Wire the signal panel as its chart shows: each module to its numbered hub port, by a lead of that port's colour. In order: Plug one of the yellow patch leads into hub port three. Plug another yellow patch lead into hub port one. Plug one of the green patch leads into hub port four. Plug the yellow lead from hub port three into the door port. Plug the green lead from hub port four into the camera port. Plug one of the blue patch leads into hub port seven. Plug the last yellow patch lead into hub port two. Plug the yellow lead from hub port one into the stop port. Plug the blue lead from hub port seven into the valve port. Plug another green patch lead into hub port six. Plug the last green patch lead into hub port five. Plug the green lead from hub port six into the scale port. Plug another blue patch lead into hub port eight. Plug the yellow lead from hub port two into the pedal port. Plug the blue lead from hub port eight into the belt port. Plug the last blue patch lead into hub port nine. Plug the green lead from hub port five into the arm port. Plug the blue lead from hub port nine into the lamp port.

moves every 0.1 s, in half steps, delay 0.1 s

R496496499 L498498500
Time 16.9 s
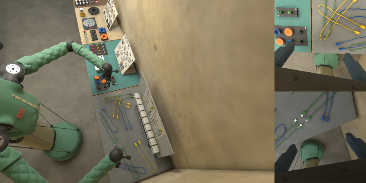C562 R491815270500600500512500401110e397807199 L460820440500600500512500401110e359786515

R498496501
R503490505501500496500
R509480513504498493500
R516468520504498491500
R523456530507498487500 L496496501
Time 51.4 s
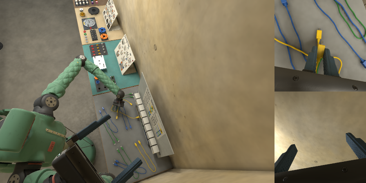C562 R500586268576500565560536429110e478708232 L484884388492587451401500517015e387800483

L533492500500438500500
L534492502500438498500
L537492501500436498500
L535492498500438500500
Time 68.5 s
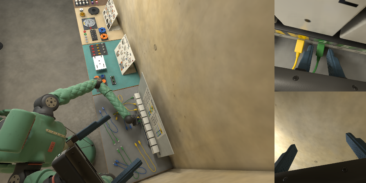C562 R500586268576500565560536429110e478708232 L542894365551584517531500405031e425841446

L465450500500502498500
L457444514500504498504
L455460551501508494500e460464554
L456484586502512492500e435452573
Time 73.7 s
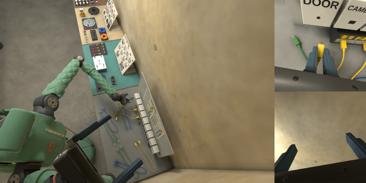C562 R501587268576500565560536429110e478708232 L515880415567573512517500402013e381805483

hold
L497496497
L497496497
hold
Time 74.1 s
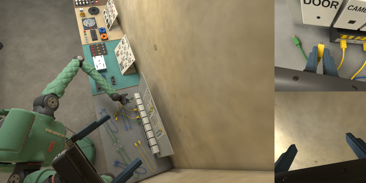C562 R500586268576500565560536429110e478708232 L515880415567573512517500402013e381805483

hold
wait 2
L491480496500496500500
L484462496500490500500
L474438496502482500500
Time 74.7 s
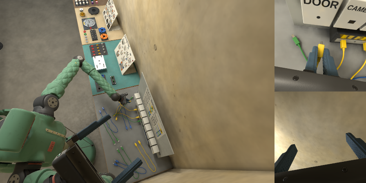C562 R500586268576500565560536429110e478708232 L514879415567573512518500402013e381805483

L474430496502480500500e510484502
L501460502500484500500e520504495
L532500512500492500500e528528486
L542516512e531536483
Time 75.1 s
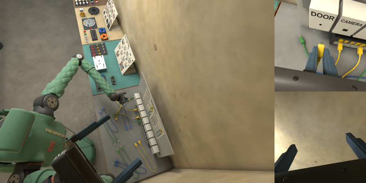C562 R500586267576500565560536429110e478708232 L511868415565573520530500404013e382801484

L536508511
L519500505
hold
hold
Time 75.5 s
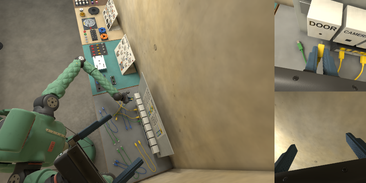C562 R501587268576500565560536429110e478708232 L519871417565573521531500405013e385805482

hold
hold
hold
L504498507500500502500
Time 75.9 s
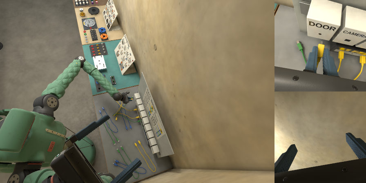C562 R500586268576500565560536429110e478708232 L518870417565573521531500405013e385805482

L511496513
L513494514500500502500
L512494509
L513494505
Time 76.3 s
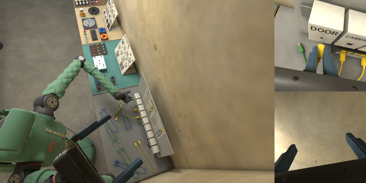C562 R501587268576500565560536429110e478708232 L521871419564574521531500405013e386805482

L516494504
L516494504
L521498505
hold
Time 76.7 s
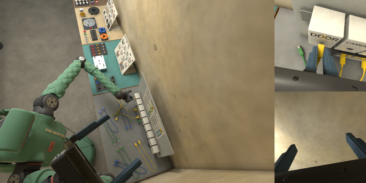C562 R500586268576500565560536429110e478708232 L523870421563575521531500405013e387806481

hold
L504498501
L500498500
L498498500
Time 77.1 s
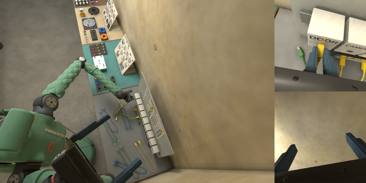C562 R500586268576500565560536429110e478708232 L524870421563575521531500405013e388807481

L496498499
hold
hold
L497498497500500500518
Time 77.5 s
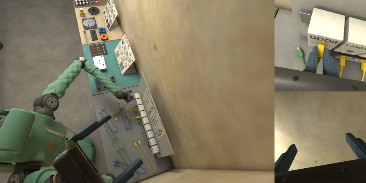C562 R501587268576500565560536429110e478708232 L524870421564574521531500405013e387806481

hold
hold
hold
hold
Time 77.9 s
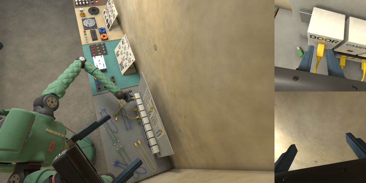C562 R500586268576500565560536429110e478708232 L524871421564574521531500405031e387806481

hold
L493488496
L483478494
L469464490
L456452487500498500500
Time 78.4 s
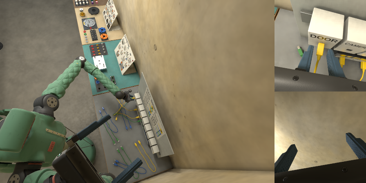C562 R500586268576500565560536429110e478708232 L523869421564574521531500405031e386805482

L448458502490490500505
L450482529476478496500
L452512552467468492500
L453540557467466490500
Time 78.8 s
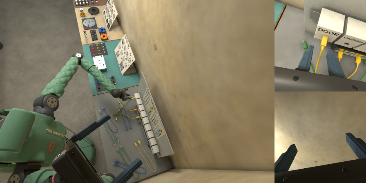C562 R500586268576500565560536429110e478708232 L513862422563575520538492408031e379797485

L467562543475474492500
L484584523484486496500
L504592509492494498500e517550488
L519584505e527558484
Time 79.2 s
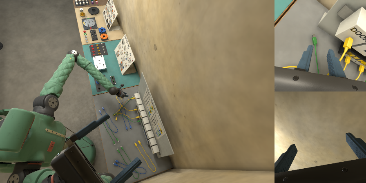C562 R500586268576500565560536429110e478708232 L507875431564575517553474419036e372793487

L525566506
L521544505
L512522503
hold
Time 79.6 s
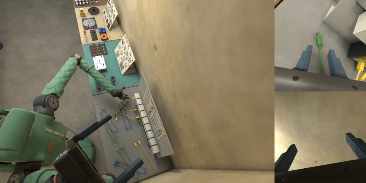C562 R501587268576500565560536429110e479708232 L512890433564575517554473420036e376802485

L499498498
hold
hold
hold
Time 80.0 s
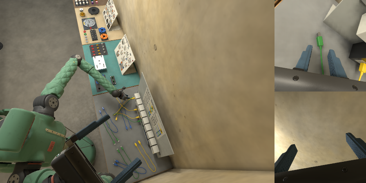C562 R500586268576500565560536429110e478708232 L512891433564575517554473420036e376803484

hold
L500496500
hold
hold
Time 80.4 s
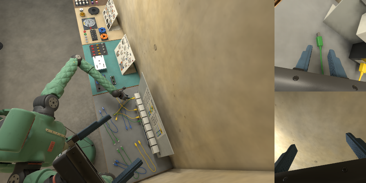C562 R500586268576500565560536429110e478708232 L513891433564575517554473420036e376803484

hold
hold
L506506499
L514514501
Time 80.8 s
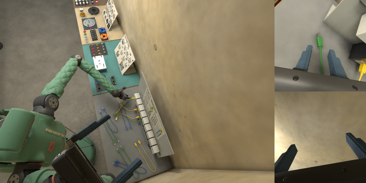C562 R500586268576500565560536429110e478708232 L513891433564575517554473420036e376803484

L517520504
L517520506
L519522507500500498500
L519522505
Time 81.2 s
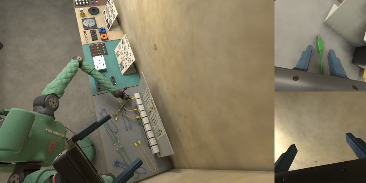C562 R500586268576500565560536429110e479708232 L517896434564575517554473420036e378807483

L517518504
L514514501
L508508502
hold
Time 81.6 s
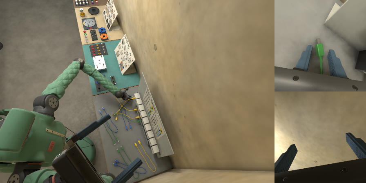C562 R500586268576500565560536429110e478708232 L521901436564575517553472420036e381812481

L498498500500500500464
hold
hold
hold
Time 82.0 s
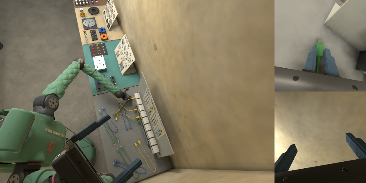C562 R500586268576500565560536429110e478708232 L521900436564575517554473420013e381812481

L499496498
L491486496
L479472493
L464450489
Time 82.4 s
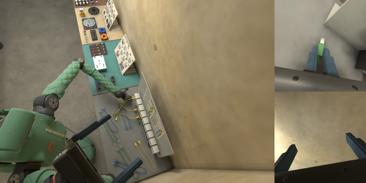C562 R501587268576500565560536429110e479708232 L520899435564575517554472420013e381811481

L452434486
L454426487500502500500
L462422489
L476438490
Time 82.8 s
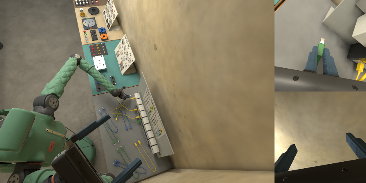C562 R500586268576500565560536429110e478708232 L511886433564575517553472420013e375801485

L487458493
L495478497
hold
hold
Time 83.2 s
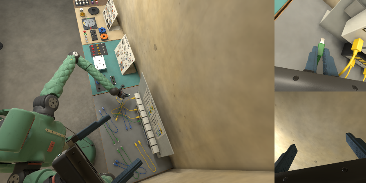C562 R500586268576500565560536429110e479708232 L509879432564575517553472420013e373795487

hold
hold
hold
L497494497
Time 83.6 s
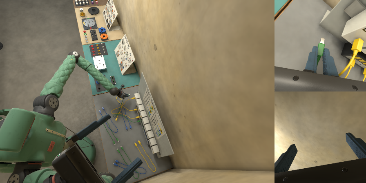C562 R500586268576500565560536429110e478708232 L509879432564575517553472420013e372795487

hold
hold
hold
hold
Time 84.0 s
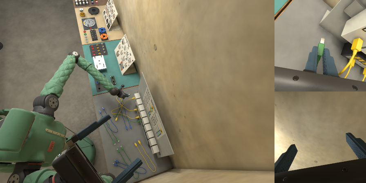C562 R500586268576500565560536429110e479708232 L509879432564575517553472420013e372795487

L496496499
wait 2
Le501528494
Le498534493
L497498497e494540492
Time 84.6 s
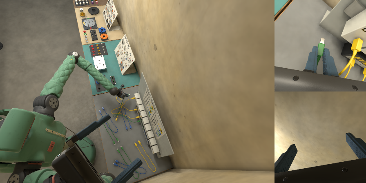C562 R500586268576500565560536429110e478708232 L509879432564575517553472420013e372796487

Le496538491
Le496538491
Le494540490
Le493546488
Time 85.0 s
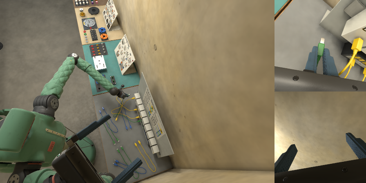C562 R500586268576500565560536429110e478708232 L509879432564575517553472420013e369801486

Le493546488
Le493548486
Le492554484
Le490556483
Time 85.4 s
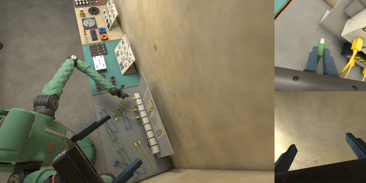C562 R500586268576500565560536429110e478708232 L509879432564575516553472420013e367807484

Le490558481
L499496498e489562479
Le488566474
Le488568472
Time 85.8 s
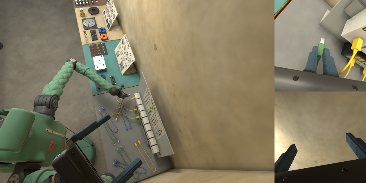C562 R500586268576500565560536429110e478708232 L509879432564575516553472420013e363816482

Le487570470
Le490572467
Le490572465
Le491574461
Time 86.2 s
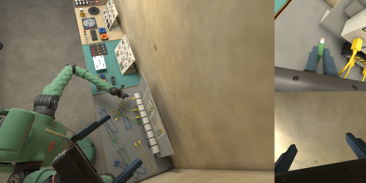C562 R500586268576500565560536429110e478708232 L509879432564575516553472420013e359828477

Le492574459
Le494572455
Le495572453
Le498570450
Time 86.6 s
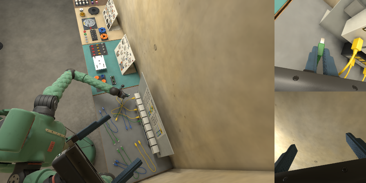C562 R500586268576500565560536429110e478708232 L509879432564575516553472420013e355842469

Le500570449
Le501570445
Le504570441
Le506566440
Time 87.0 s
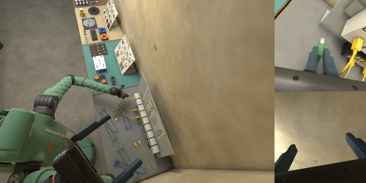C562 R500586268576500565560536429110e478708232 L509879432564575516553472420013e353855459

Le509564438
Le511562437
Le512560435
Le515558432
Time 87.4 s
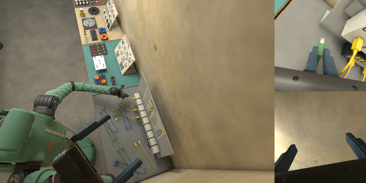C562 R500586268576500565560536429110e478708232 L508879432564575516553472420013e353868447

Le517554432
Le520554429
Le521550429
Le524548428
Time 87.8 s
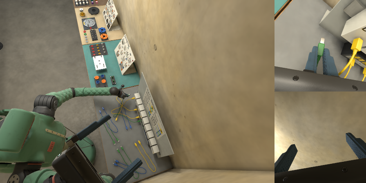C562 R500586268576500565560536429110e478708232 L509879432564575516553472420013e354879433

Le526544428
Le529540425
Le531538425
Le533534426
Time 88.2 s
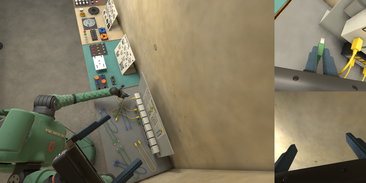C562 R500586268576500565560536429110e478708232 L508879432564575516553472420013e358889418

Le535532424
Le537528423
Le537526423
Le539522423
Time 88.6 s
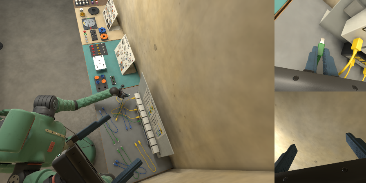C562 R500586268576500565560536429110e478708232 L508879432564575516553472420013e363896402

Le542520422
Le543516426
Le545512425
Le545508425
